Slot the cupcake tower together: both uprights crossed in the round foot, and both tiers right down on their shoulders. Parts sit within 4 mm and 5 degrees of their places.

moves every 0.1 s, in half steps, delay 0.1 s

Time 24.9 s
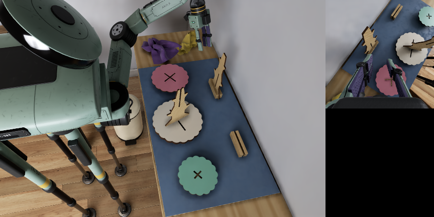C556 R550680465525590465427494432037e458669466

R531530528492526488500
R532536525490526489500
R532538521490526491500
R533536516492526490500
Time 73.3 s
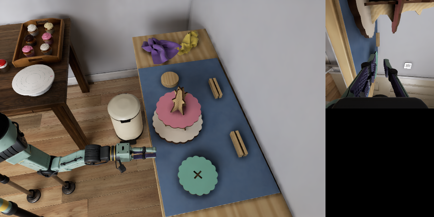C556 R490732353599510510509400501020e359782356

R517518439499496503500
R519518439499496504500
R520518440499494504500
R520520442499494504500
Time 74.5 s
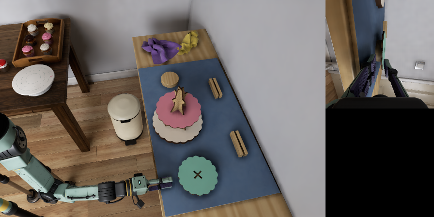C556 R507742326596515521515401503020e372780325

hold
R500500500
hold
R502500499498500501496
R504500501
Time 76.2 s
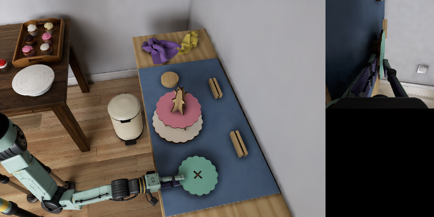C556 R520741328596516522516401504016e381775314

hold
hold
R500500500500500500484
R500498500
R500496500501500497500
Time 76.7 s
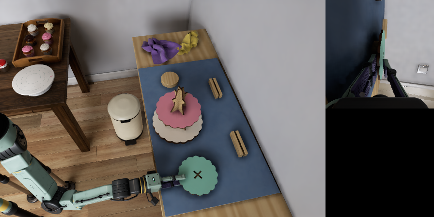C556 R520741328596516522516401504015e381774314

R500494500501500496500
R499498498500500494500
R499500498502500495500
R499500498501500497500
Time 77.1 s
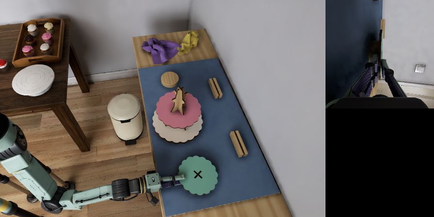C556 R520740328597512522512401503006e381775314

R499502498500500500500
hold
hold
R500496500500502500500
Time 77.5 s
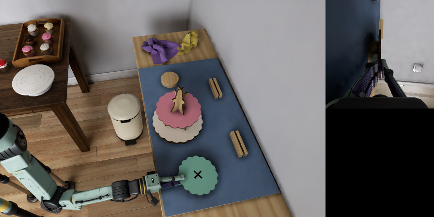C556 R520740328597510523509400502005e380775315

R500490500501502497500
R500478500502500495500
R501468502501500491500e504498501
R501456502502500489500
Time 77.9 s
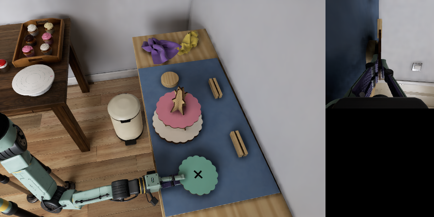C556 R520738328597508522508400501005e380775314

R501444502502502489500
R499436503502502493500
R498434505501502496500e523480469
R498432507501504497500
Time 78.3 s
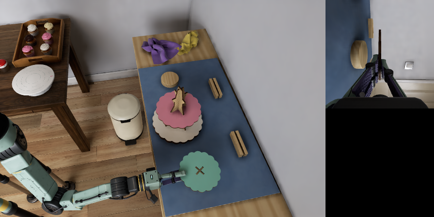C556 R520725329598501521501400500005e385772310

R498430507
R497428510499502498500e533466459
R495430510499504498500
R496432512e533462459
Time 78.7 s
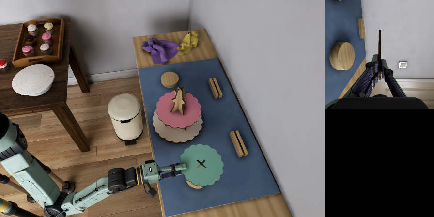C556 R520712330598501519501400500005e390767305

R495434516499502498500
R495432516499504498500
R496434518e539456472
R496438525502504499500e538450468
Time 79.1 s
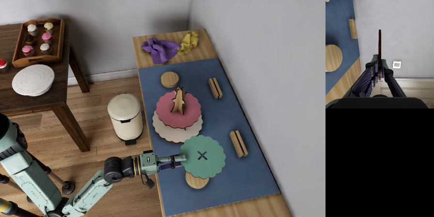C556 R519698333599500516500400500005e398759298

R492442532502506499500
R490450544499506498500
R490458550499506498500
R487466555e543480521
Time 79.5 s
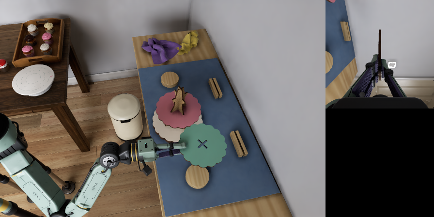C556 R517685340599500513500400500005e406750294

R485470562500504500500
R483474563500504500500e544480529
R483478563499504498500
R482484565499504498500
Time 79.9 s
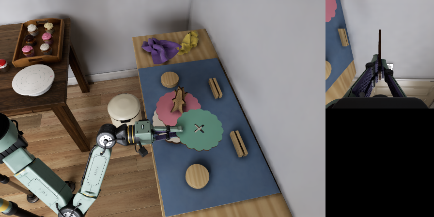C556 R514679353600500509500400500005e416745299

R480490566500506500500e537486540
R482494565500506500500
R484498565
R485502567500504500500e532490544
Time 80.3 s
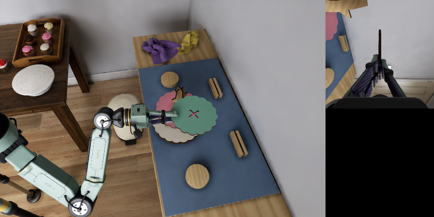C556 R510676367600500505500400500005e424742307

R484500565500504500500
R481500568500504500500
R481502568499506498500e526490557
R482504570e521502569
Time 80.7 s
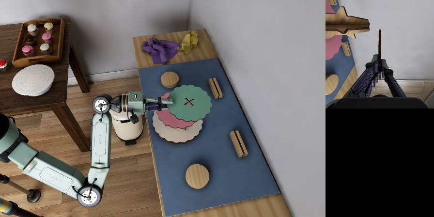C556 R507676381600500502500400500005e431739316

R484508565500504500500
R484506558500504500500
R483506555500504500500e514490548
R486506547
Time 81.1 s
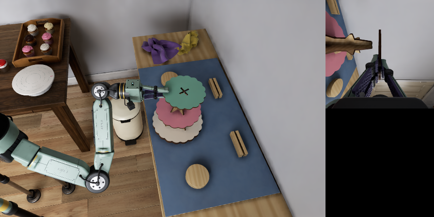C556 R503678395600500498500400500005e435738328

R491506535500502500500
R494502521
R496502514
hold
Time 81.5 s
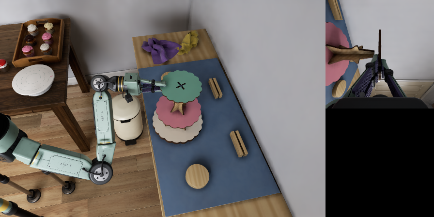C556 R501679403600500496500400500005e437736336

hold
hold
hold
R502500499
R502502499
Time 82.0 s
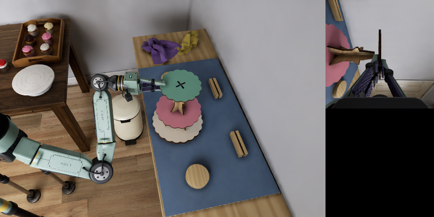C556 R501679403600500497500400500005e437736336

R501506497499502498500
R501510497
R504512499
R502512499
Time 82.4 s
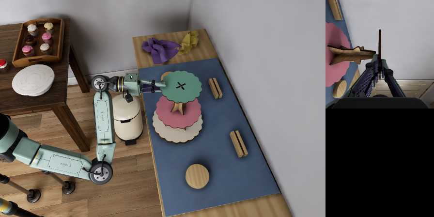C556 R501681403600500496500400500005e437737335

R500508500
R498504501
hold
hold
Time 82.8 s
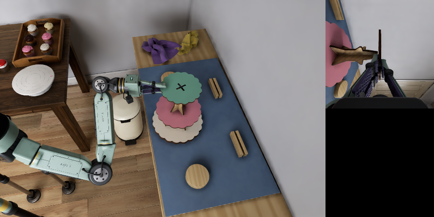C556 R501682403600500496500400500005e436738335

hold
R500502500
hold
R499504503
hold
R500502500
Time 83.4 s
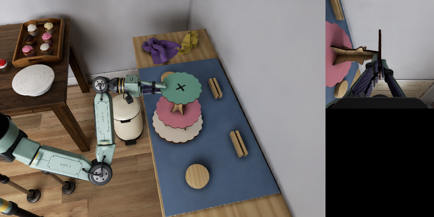C556 R501683403600500496500400500005e436738335

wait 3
R498500501
hold
R500502500
R500504500
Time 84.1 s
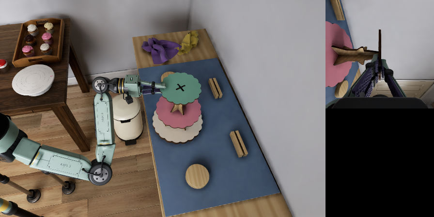C556 R501683403600500496500400500005e436739335

R500506500
R501506502
R501506502
R500504500
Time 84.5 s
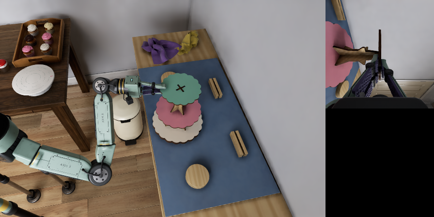C556 R501684403600500496500400500005e435739334

R500502500
hold
hold
R500502500e495508504
R499506498502500499500
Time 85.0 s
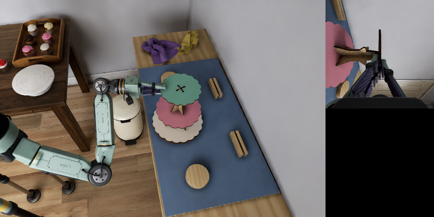C556 R501685403600500496500400500005e435740334

R500510500
R500512500
R500516500
R499518498
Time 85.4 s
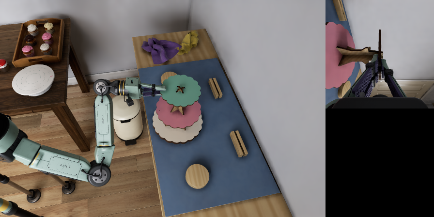C556 R501687403600500496500400499005e434742334

R499516498
R500516500
R500516500
R500516500
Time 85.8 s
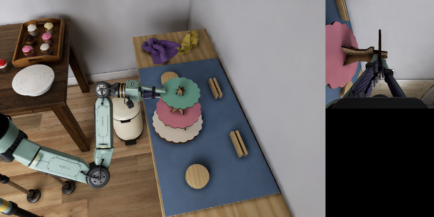C556 R501691403600500496500400499005e432744333

R500512500
R500512500
R500510500
R500508500
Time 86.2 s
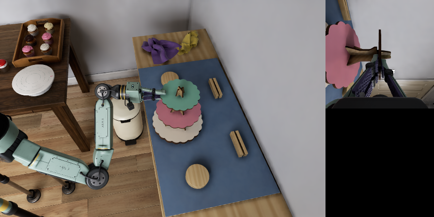C556 R501694403600500496500400499005e430746332

R500506500
R500506500
R500504500
R500502500
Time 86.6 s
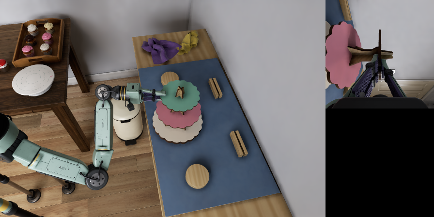C556 R501695403600500496500400499005e430747332

hold
hold
R500502500501500502514
R500500500
R500498500500500500500
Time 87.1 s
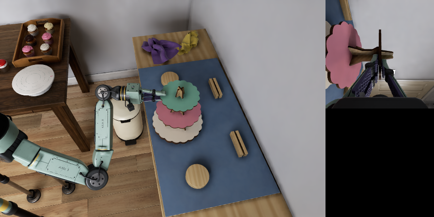C556 R501696403600500496500400499010e430747332

hold
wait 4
R498500501
R494502500
R485502501
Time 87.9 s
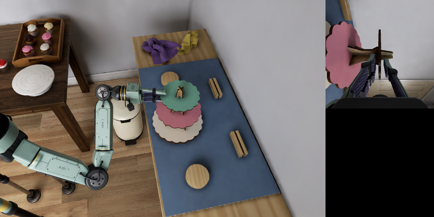C556 R501695403600500496500400499020e430747332

R477500500e493510504
R465500502
R454500503
R450500502500500500540
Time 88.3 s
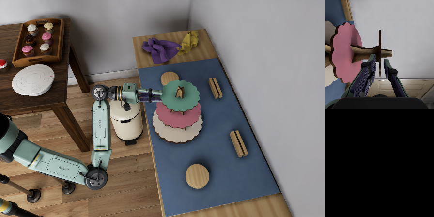C556 R496695403600500496500400499020e429748333

R450500502500500500540
R450500502500500500540
R450500502500500500540e494508515
R448500503500500500540
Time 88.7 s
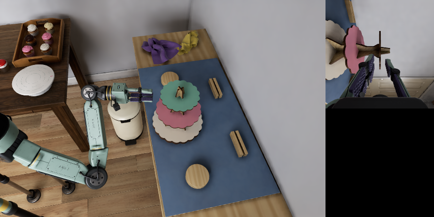C556 R485696404600500496500400500032e428750334

R448500503500502500540
R454500501500502500540
R460500501500500500540
R473500501500500500540
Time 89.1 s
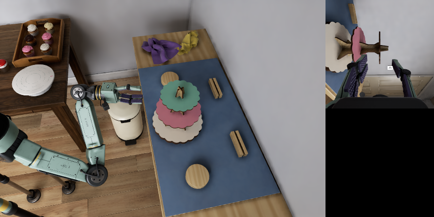C556 R474695404600500496500400500068e427751337

R484500501500502500540
R492500503500502500534
hold
R500500500
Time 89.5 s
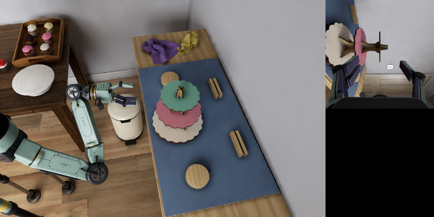C556 R470695405600500496500400500107e427751338

hold
hold
hold
hold
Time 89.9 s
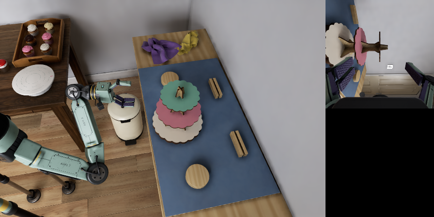C556 R469695404600500495500400500119e427751338

hold
hold
hold
hold
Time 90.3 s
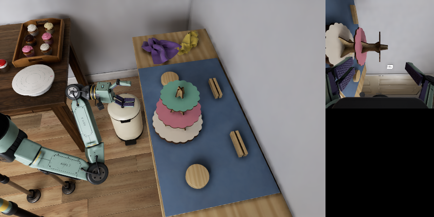C556 R470695404600500495500400500119e427751338

hold
hold
hold
hold
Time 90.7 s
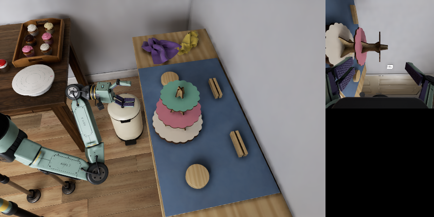C556 R470695404600500495500400500119e427751338

done
